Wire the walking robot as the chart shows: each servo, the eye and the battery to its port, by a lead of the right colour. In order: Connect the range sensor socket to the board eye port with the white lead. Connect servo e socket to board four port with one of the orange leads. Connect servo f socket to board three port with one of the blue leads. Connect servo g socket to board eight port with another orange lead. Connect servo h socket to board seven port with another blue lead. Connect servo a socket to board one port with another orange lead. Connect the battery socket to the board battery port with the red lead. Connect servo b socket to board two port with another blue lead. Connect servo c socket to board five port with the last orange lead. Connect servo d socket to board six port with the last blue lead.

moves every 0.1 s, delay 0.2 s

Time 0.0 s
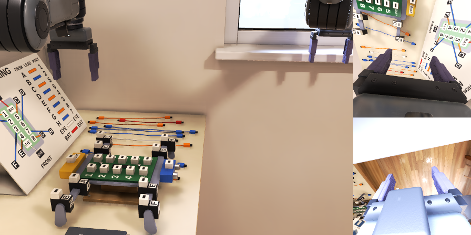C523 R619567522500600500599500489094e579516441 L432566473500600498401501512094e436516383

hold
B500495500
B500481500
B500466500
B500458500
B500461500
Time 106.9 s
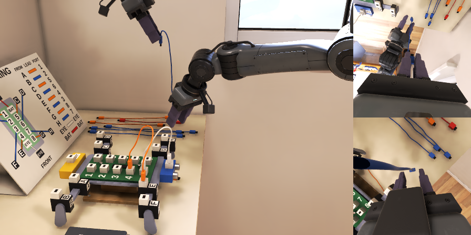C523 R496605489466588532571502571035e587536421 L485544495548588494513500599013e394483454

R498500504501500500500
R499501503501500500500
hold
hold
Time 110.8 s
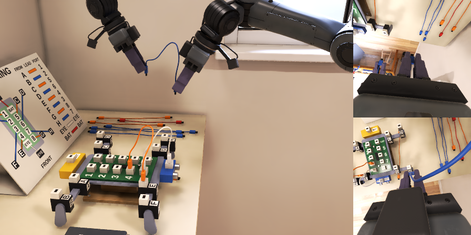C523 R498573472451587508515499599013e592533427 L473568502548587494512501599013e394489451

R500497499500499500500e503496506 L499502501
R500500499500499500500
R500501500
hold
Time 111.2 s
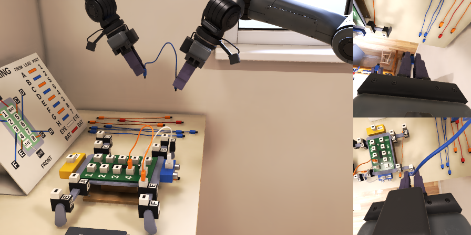C523 R498571471451587506511500599013e594531432 L472570502548587494512500599013e394489451

hold
hold
B497500500
B488501500
B477501501
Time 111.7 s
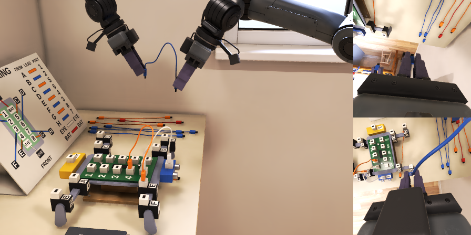C523 R498571471451587505511500599013e594530432 L472570502548587494512500599013e394489451

B465502501
R500500498 B455502502
B447503502
B441503502
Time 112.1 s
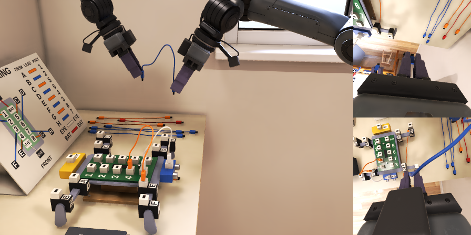C523 R496571462451587505510500599013e593530423 L470569493548587494512500599013e393489442

B438504502
B436504502
B437503502
B441503502
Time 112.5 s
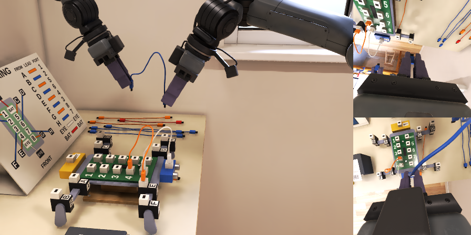C523 R491571437451587505510500600013e588530399 L465570468548587494511500599013e388489416

B447503502
B454502502
B463502501
B474502501
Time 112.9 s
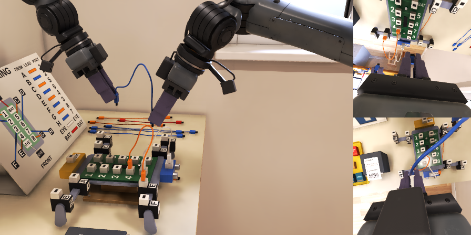C523 R486571410451587504509500600013e583530373 L459570441548587494511500599013e382489389

B486501500
hold
hold
hold
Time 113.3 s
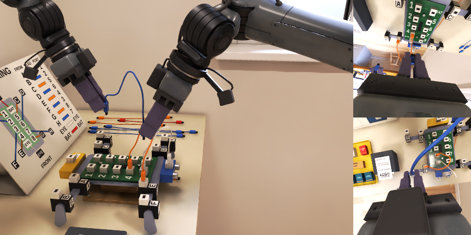C523 R483571398450587504509500600013e580530361 L457570428548587495510500599013e380489376

hold
hold
hold
R499504499 L501504500
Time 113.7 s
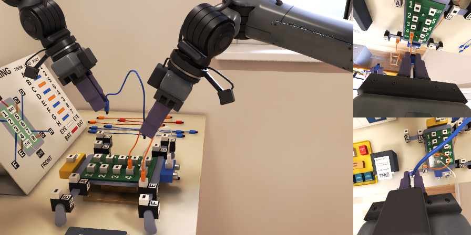C523 R484571399450587504509500600013e580530361 L457570429548587494511500599013e380489377

R499508498e505498502 L503508499
R499515497500500499500e508497504 L505515498
R499520497500501499500 L506521498
R499523496500501499500 L505524497
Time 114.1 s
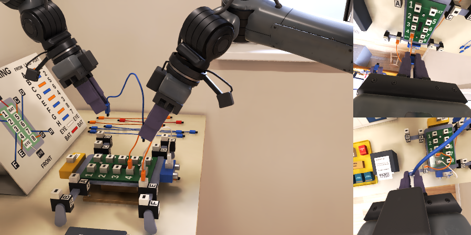C523 R483573398451587504509500600013e581530361 L458571429548587494511501599013e381490377

R499524495 L505526496500501500500
R499524497500501498500 L504526498
R499524497 L503526498
R498524499 L500526498501500501500
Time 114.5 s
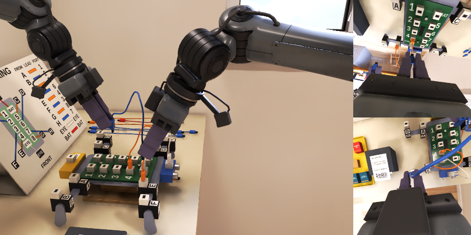C523 R483582396452588504509500600013e583531359 L460582428548587494511501599013e384495377

R500524500500500499500 L500525499
R500523501 L500523500
R499521502 L500522499
R500516500 L500517500
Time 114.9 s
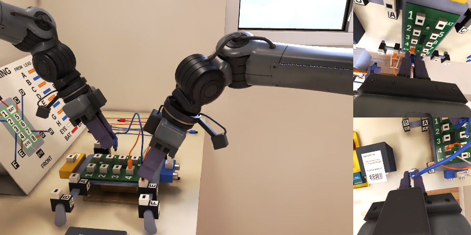C523 R482593396454589504510500599013e582532357 L461593427548588494512500599013e388500378

R501510500 L500511501
R501506500 L500506501500500500500
L500503501
R500501500
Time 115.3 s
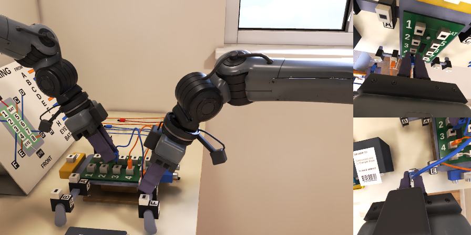C523 R482601396454589505510500599013e582533356 L461601427548588494512500599013e390504378

hold
hold
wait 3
L500499501
hold
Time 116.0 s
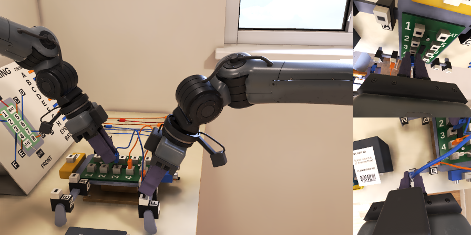C523 R482601396454589505510500599013e582533356 L461601427548588494512500599013e391504378

hold
hold
R499501500 L500502501
L500503501
R500502500 L500503500
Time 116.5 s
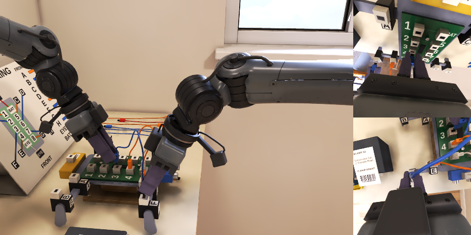C523 R482601396454589505510500599013e582533356 L461601428548588494512500599013e391504378

R500502500 L499503500
R500503499 L499503500
R500503500 L500503500
R500504500 L500504500
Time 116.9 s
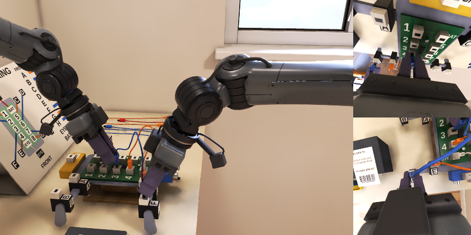C523 R482602396454589505510500599013e582533356 L461603428548588494512500599013e392504379

R500504500 L500504500
R499504500 L500504500
R499505500500501500500 L500506500
R499505500 L500507500
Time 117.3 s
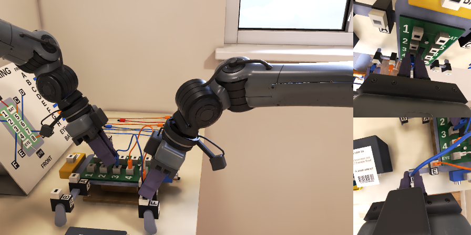C523 R482603396454589505510500599013e582533356 L461604428548587494512500599013e392505379

R499506499 L500507500
R499506499 L500506500500500501500
R499505499 L500505501
L500505501
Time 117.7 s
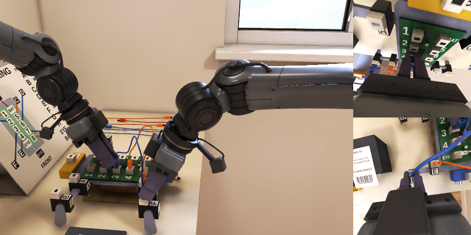C523 R482605396454589505511500599013e582533355 L461605428549587494512500599013e393505379

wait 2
R500505499
hold
R499506499
hold
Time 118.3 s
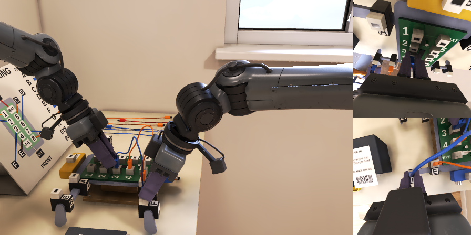C523 R482605396454589505511500599013e582533355 L461605428549587493513501599013e393506379

hold
R500504499 L500503500
R500501499 L500502500
R500499499 L500500500
R500498499 L500498500
hold
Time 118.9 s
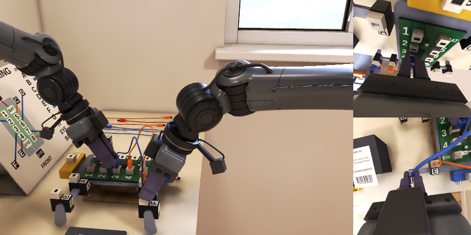C523 R482605396454589505511500599013e582533355 L461605428548587493513501599013e393506379

hold
R500499499 L499500500
R500501499500499501515 L499501500500500499514
R500501499500499501512 L499501500500500500512
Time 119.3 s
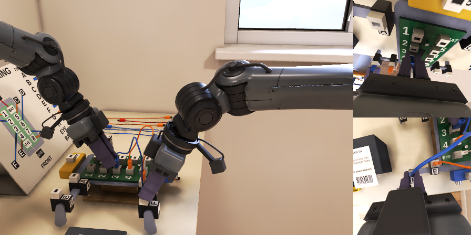C523 R482605396454589505511500599013e582533355 L461605428548588494512501599013e393506379

R500501499499500500500
hold
hold
hold
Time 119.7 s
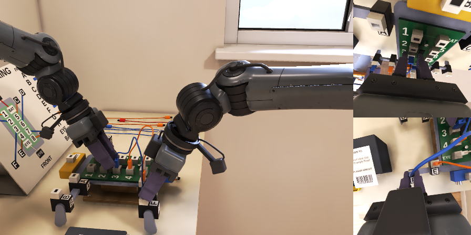C523 R482605396454589505511500599015e582533355 L460605428548588494512500599025e393506379

hold
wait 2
R502496500 L499496500
R504490500500500500505 L496491500500500500505
R506483500 L493484501
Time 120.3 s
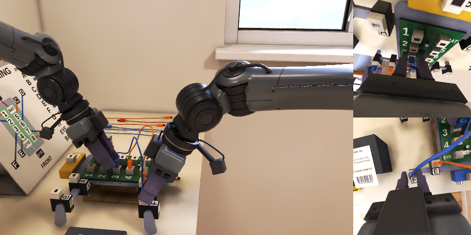C523 R482605396454589505511500599025e582533355 L460605428548588494512501599025e393506379

R508477499500500500504 L490478501500500500504
R511477498 L489476502
R513480498 L489478502
R516484500500500501500 L490482501
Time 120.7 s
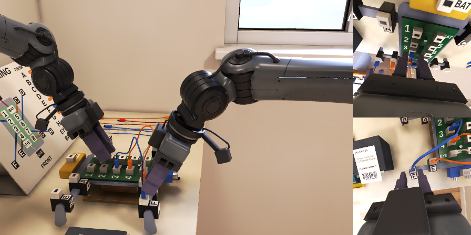C523 R485598396454589505511500599030e585533355 L458599428548588494512500599025e389502378

R518488503 L490485501
R522491504500500501500 L491487501
R525492506500500502500 L491489501
R530494507 L492492502
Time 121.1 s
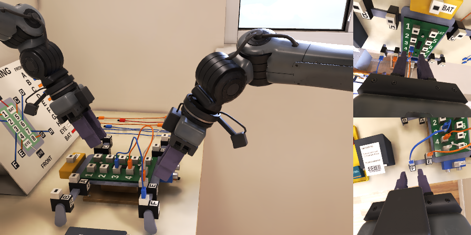C523 R492590396453588505511500599029e591532354 L453590429548588494512500599029e385497377

R531495507500500501500 L493494502
R525497507 L495497501500501500500
R516500504500500501500 L496499501
R508500502
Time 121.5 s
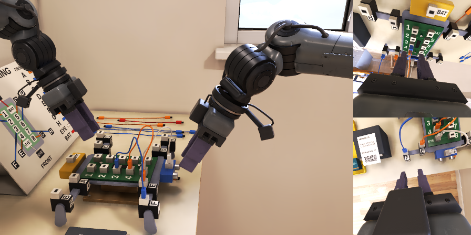C523 R504587399451587506511500599029e601529352 L449586429548588494512500599029e382494376

hold
hold
hold
B504500500
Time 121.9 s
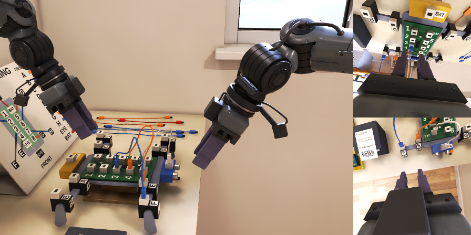C523 R509587400450587506511500599029e604528351 L448586430548588493513500599029e382494376

B512499500
B524498500
B537497500
B548497500
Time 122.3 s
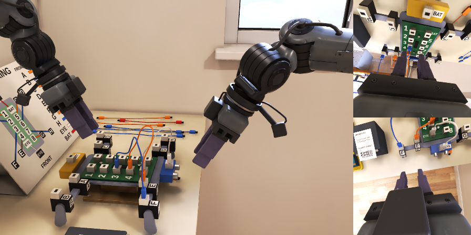C523 R509587403450587505511500599029e604528354 L449586432548588493513501599029e383494378

B555496500
B560495500
B562495500
B562495500
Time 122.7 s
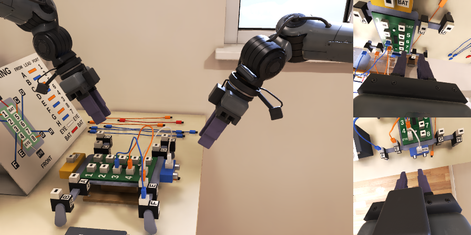C523 R513587424450587506511500599029e608528373 L453586454548588493513500599029e386494397

B558496500
R500500499 B552496500
B544497500
B533498500
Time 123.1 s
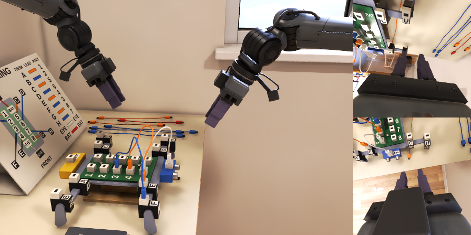C523 R519587451450587506511500599029e613528400 L458586481548588494513500599029e392494424

B521498500
B509499500
hold
hold
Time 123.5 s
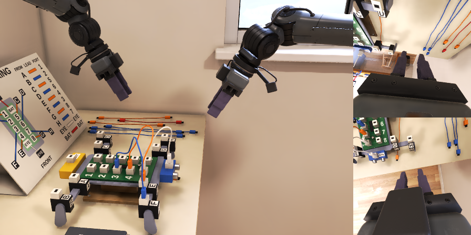C523 R521587464450587506511500599029e616528415 L461586494548588493513500599029e395494439

hold
hold
hold
hold
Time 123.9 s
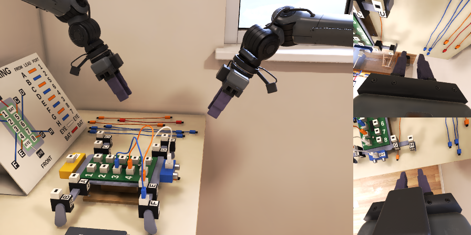C523 R521587463450587505511500599029e616528415 L461586493548588493513501599029e395494439

R500501501500500500504 L497500497500500501500
R500502503 L492501494500501502500
R499504506 L485502489501502503500
R499506509 L479503484501502505500
R498508511500500500497 L474504480501503506500
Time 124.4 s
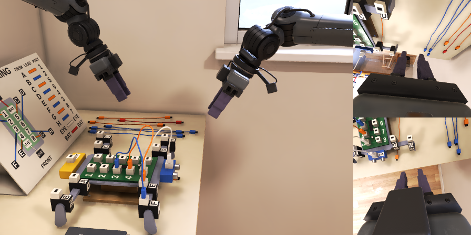C523 R521587464450587505511500599032e616528415 L459586492546588493513501599029e394493439

R498509512 L472506479502503507500
R499508511 L474509480502503507500
R499508511 L477511481501503507500
R499508512 L480512484501503507500
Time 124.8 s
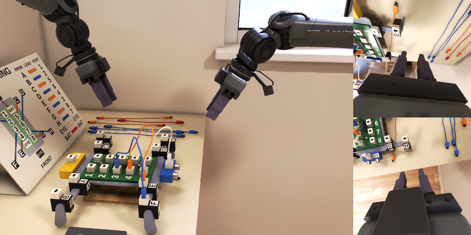C523 R520591469450587505511500599033e614528418 L448588484538592494517500598029e388489433

R499508513 L482513485502503508500
R499508512 L485514486502504508500
R498509511 L487516488502503507503
R498509512 L491516492501503506500
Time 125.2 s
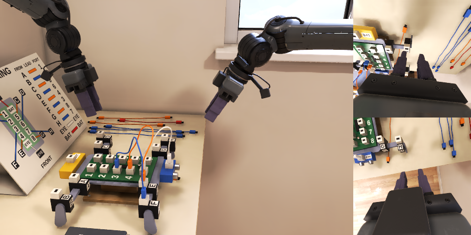C523 R520594474450587505511500599030e611528420 L439593477527596494522500598029e386486429

R499508512500500500505 L494518492501502506500
R499508513 L496522494501502505500
R499508512 L496525494501502504503
R499508512 L496525496501501503495
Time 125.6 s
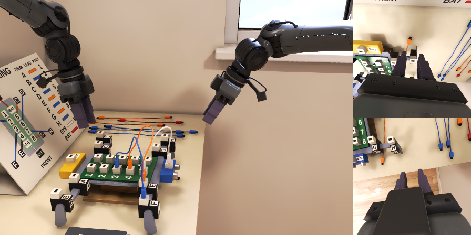C523 R519598479450587505511500599030e608527424 L435601472517598495526500596029e386488428

R499507510501500500497 L497524497501501502500
R499505506 L498518499500501502500
R499503503 L500512499500501502505
hold
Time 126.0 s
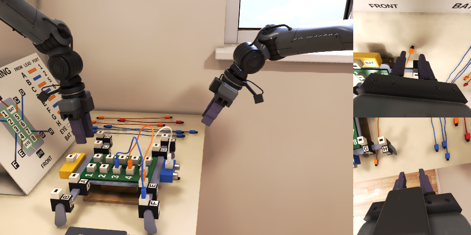C523 R519602484450587505511500599035e605527427 L433612470513599496529500596032e389494429

L500501500
hold
hold
L500500500
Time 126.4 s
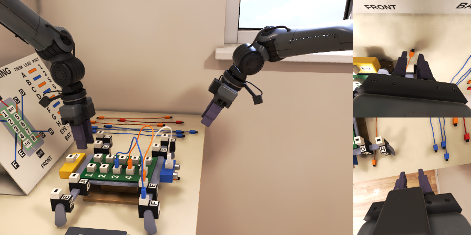C523 R518602485450587506511500599032e604527427 L433615470511599496529501596027e390496429

hold
hold
hold
R500500501
L500500499
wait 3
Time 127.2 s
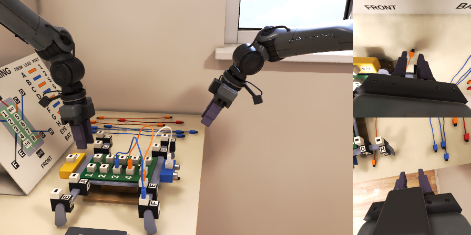C523 R518602485450587506511500599032e604526427 L433615470511599496529501596027e390496429

L500503500
L501506500
L503510500500501500500
L503512500500502500500
L503512500500503499500
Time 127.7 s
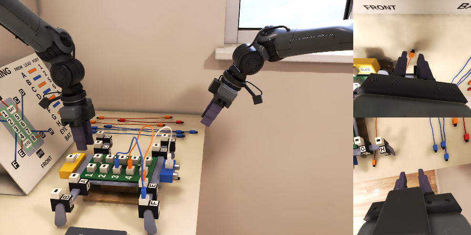C523 R518602485450587506511500599032e604526427 L433616470511599496529501596027e391497429

L502512500
L502513500500501500500
L502512499
L501509499
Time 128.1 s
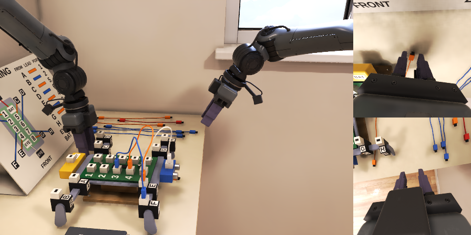C523 R518602485450587506511500599032e604526427 L434622470512599496532500595027e394500430

L501507500
hold
hold
L500500500
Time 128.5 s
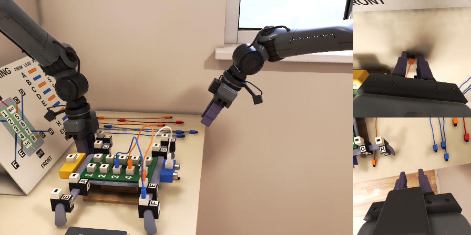C523 R518602485450587506511500599032e604526427 L435626470511599495533501594027e396503431

hold
L500500500500501500473
hold
hold
hold
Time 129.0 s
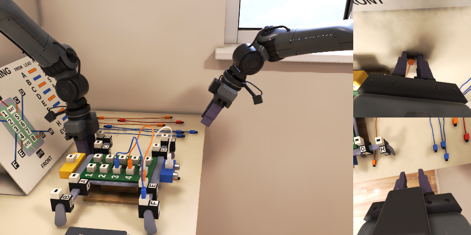C523 R518602485450587506511500599032e604526427 L435626470511599495534501594027e396504431

hold
hold
hold
hold
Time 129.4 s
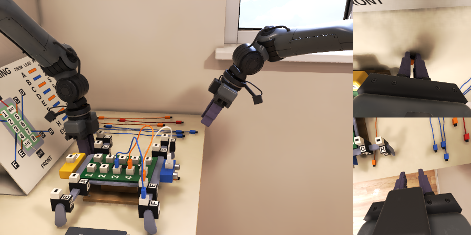C523 R518602485450587506511500599032e604526427 L435626470511599495534501594013e396504431

L499500501
L498500502500501500500
L497500503500502500500
L495500505500503500500
L494500508500505500500
L495500509500505500500
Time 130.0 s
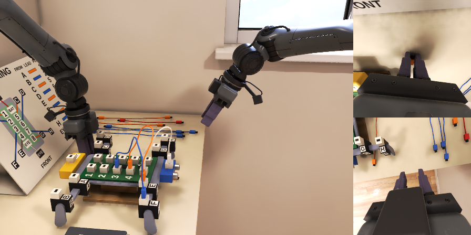C523 R518602485450587506511500599032e604526427 L434626470511599495535501594013e396503431

L498500509
L500500510500501500500
L500499514
L500499515
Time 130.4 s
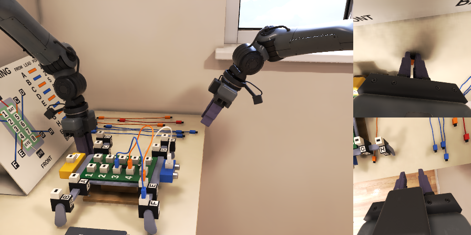C523 R518602485450587506511500599032e604526427 L432626474511599494541501591013e398504434

L501500516
L501500517
L501500516
L501500516
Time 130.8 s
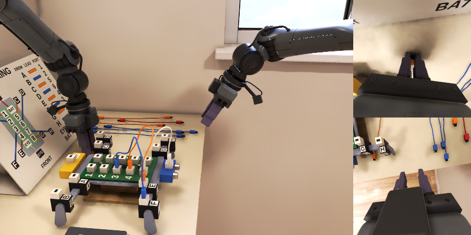C523 R518603485450587506511500599032e604526427 L432626480511599494541501591013e401505437

L501501515500498500500
L502500515500497500500
L502500514500496500500
L502500515500495501500
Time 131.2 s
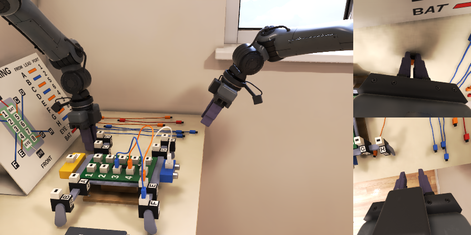C523 R518602485450587506511500599032e604526427 L433626487511599495540501592013e405506441

L502500515500495501500
L502500515500495500500
L501500515500495500500
L501501515501495500500
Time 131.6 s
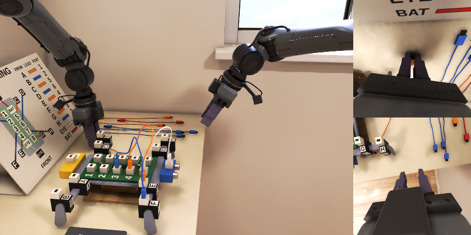C523 R518602485450587506511500599032e604526427 L434626494511599495533501594013e410508445

L502501513500496500500
L502501512500496500500
L502501510
L501501506501499500500
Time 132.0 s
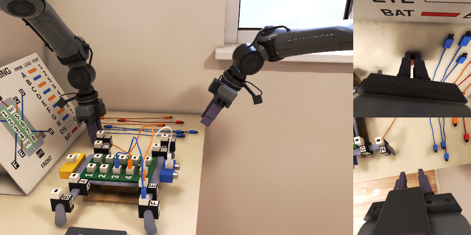C523 R518603485450587506511500599032e604526427 L434626500512599496527501596013e414509449

hold
hold
hold
L500501500500500500515
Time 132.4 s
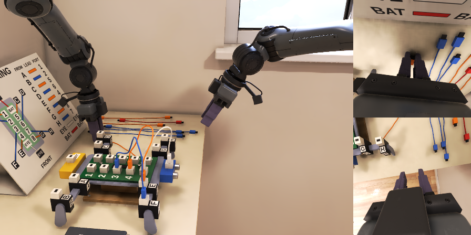C523 R518603485450587506511500599032e604526427 L435626503512599497524500597013e417509451

hold
hold
hold
hold
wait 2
